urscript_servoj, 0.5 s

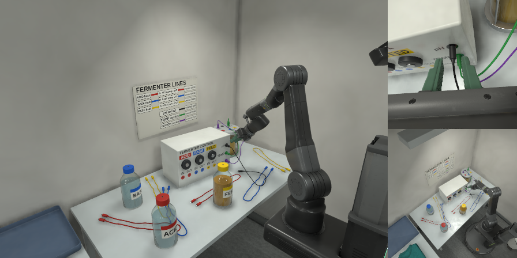R joints 28 31 89 56 31 -57, 594 -216 979, 72 10 -68, -11 -96 -25, 27. Torso joints 430. Base. Camera -224 863 1537, 70 -64 -33, -68 -73 -3
servoj([0.4847, 0.5479, 1.5517, 0.9717, 0.5407, -0.9976])
rq_move(192)
set_torso([0.430])
set_base([0.000, 0.000, 0.0000])

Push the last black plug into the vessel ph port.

servoj([0.6335, 0.5939, 1.4931, 1.0119, 0.8006, -1.3459])
